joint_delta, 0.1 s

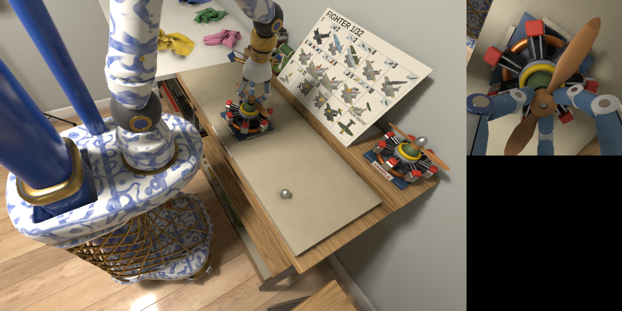R joints 5 8 11 122 1 48 2, 423 41 975, 4 4 -100, 100 4 4, 23, tips 0 -20 146, 16 10 145, -16 12 145. Torso joints 518. Base. Camera 36 -443 1451, 36 49 -80, 88 -47 10

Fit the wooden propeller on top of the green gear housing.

R507504498510520483497485t500518491i478487486m523484485 B500500500
